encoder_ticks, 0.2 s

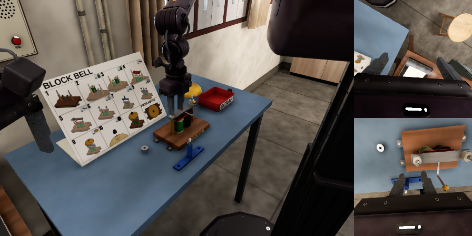R joints 87 21 -119 104 -62 -10 15, 381 -67 973, 0 0 -100, -40 -92 0, 37. L joints -32 124 12 100 -60 24 120, 451 440 1158, 0 0 -100, 0 100 0, 110. Torso joints 920. Base. Camera 180 572 1382, 25 -79 -56, -96 -29 0
3033,2291,700,3233,1345,1932,2216,37,1687,3463,2182,3186,1360,2322,3411,110,920,0,0,2048

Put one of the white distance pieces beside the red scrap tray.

3045,2321,695,3212,1350,1953,2167,37,1688,3462,2181,3185,1360,2322,3409,110,920,0,0,2048
